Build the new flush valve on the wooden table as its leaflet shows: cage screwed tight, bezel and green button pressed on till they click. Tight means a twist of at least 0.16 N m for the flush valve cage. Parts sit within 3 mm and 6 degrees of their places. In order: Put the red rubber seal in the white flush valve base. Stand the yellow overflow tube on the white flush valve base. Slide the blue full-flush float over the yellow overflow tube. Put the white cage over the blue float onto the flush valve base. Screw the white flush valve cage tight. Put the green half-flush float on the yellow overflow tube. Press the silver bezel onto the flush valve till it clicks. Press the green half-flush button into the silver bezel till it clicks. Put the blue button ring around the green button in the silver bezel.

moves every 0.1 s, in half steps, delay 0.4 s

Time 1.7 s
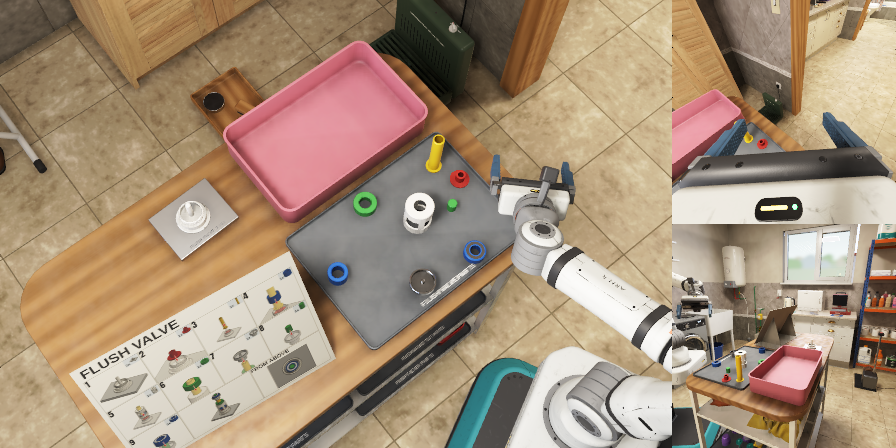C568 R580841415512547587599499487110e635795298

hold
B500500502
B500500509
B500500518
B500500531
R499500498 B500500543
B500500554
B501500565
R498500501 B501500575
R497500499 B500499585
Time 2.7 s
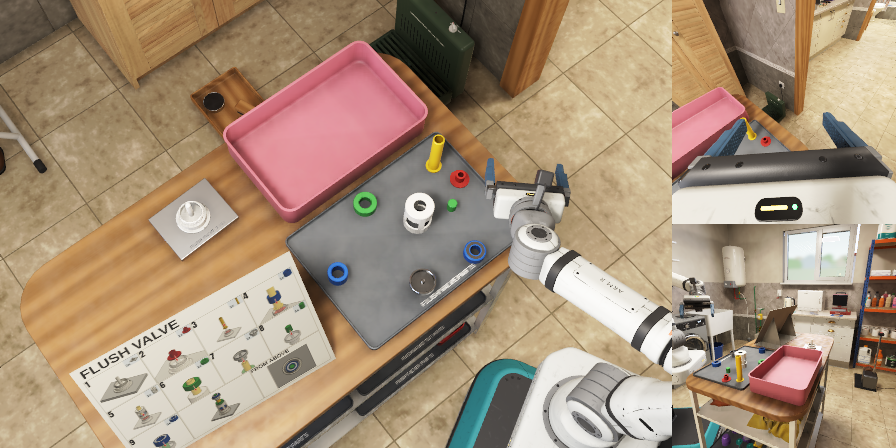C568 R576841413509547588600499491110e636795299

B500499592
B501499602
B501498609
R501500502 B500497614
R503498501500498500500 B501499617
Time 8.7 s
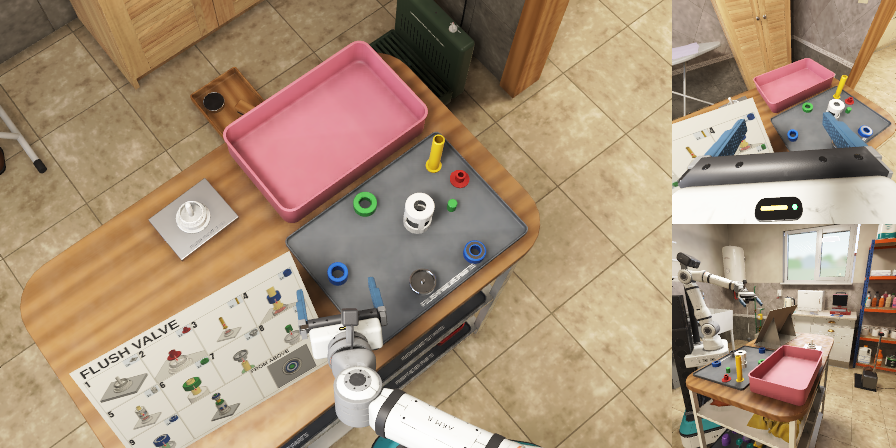C568 R494840362487547587599499515110e580795264

B511501397
B514496405
B512499406
B512499407
B514496414
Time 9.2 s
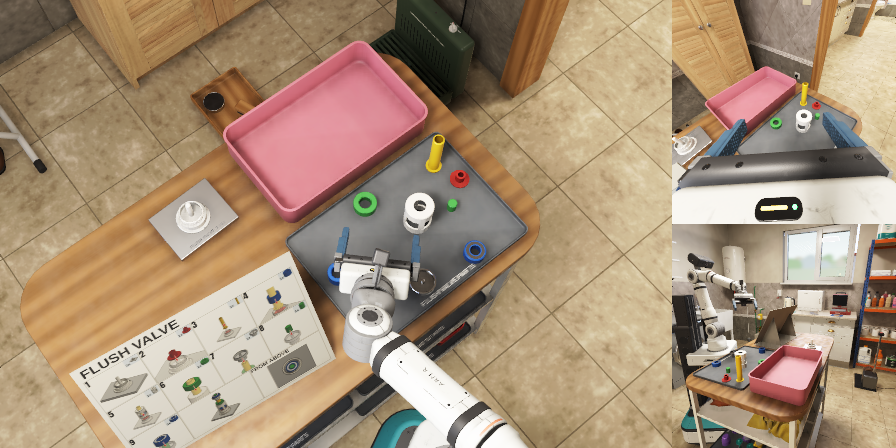C568 R515840381514547587599499485110e568795264

B511499422
R497496490 B508500428
B509498436
B507499442
B505500448
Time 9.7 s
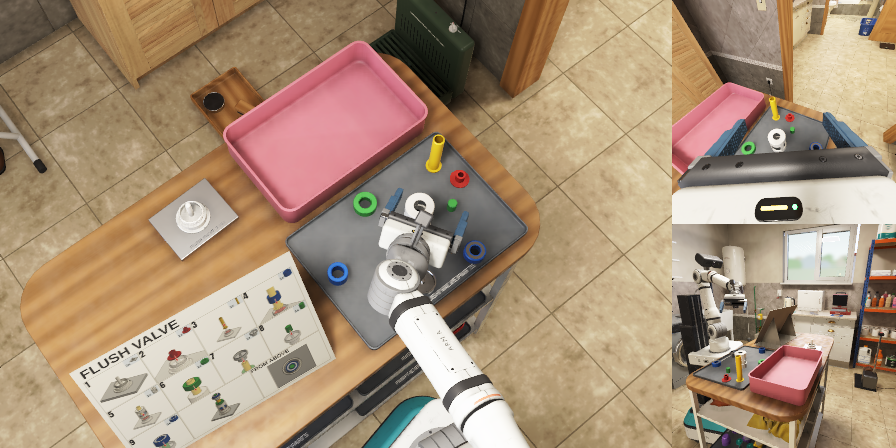C568 R537842397535548580592499461110e559795267

B505498457
B504499464
R497498499 B502499472
B502499480
hold
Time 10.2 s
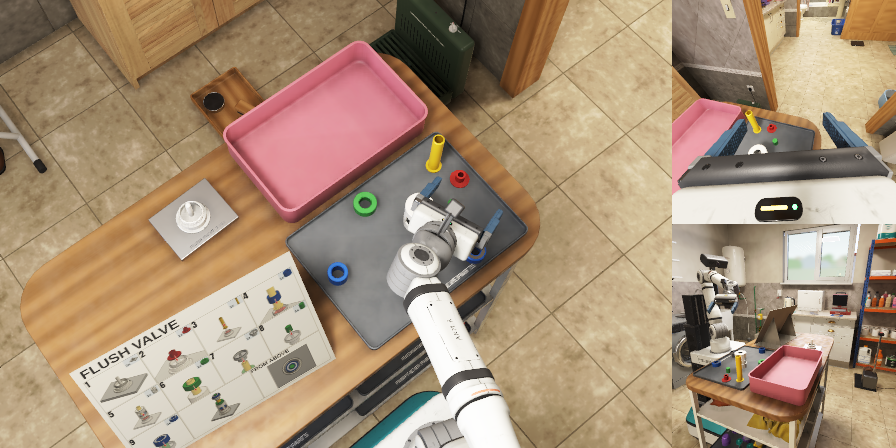C568 R552840399547547574585499447110e554795270

hold
hold
R500500500
hold
hold
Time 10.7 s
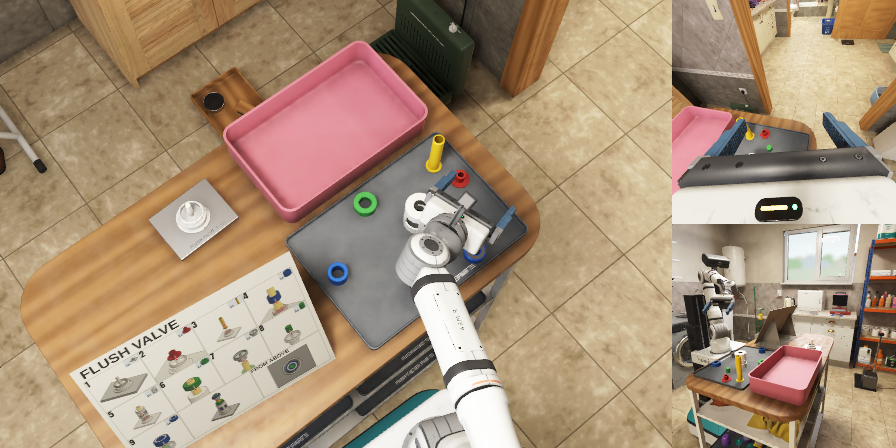C568 R557841401551547572582499442110e552795271

hold
B500500500
R500494500e500494500
R500482500e500484500
R500472500e500472500
R500462500e500462500
